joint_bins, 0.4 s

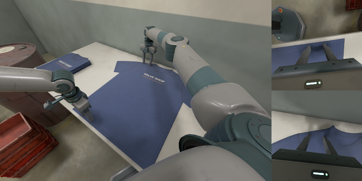R joints 89 31 -98 25 -82 85 -124, 787 -504 835, 0 0 -100, -89 -46 0, 56. L joints 107 22 -118 118 94 -64 29, 495 65 835, 0 0 -100, 89 46 0, 56. Torso joints 620. Base. Head -28 47. Camera 126 -38 1344, 60 -32 -73, -47 -88 0

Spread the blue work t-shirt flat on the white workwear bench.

128 133 128 137 128 128 132 92 128 127 128 129 127 128 130 88 128 128 128 128 128 128
